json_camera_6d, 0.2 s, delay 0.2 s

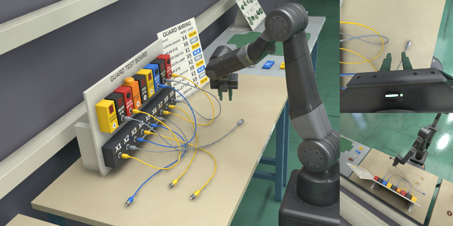R 238 -67 1733, 17 65 74, 97 2 -24, 28. Base. Camera 914, -10 -88 -46
{"arm": {"position": [0.238, -0.067, 1.733], "rotation": [0.166, -0.760, 0.629, 0.972, 0.017, -0.235], "gripper": 0.028}, "base": [0.000, 0.000, 0.000]}

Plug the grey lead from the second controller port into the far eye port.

{"arm": {"position": [0.298, -0.028, 1.781], "rotation": [0.412, -0.742, 0.529, 0.871, 0.149, -0.469], "gripper": 0.028}, "base": [0.000, 0.000, 0.000]}
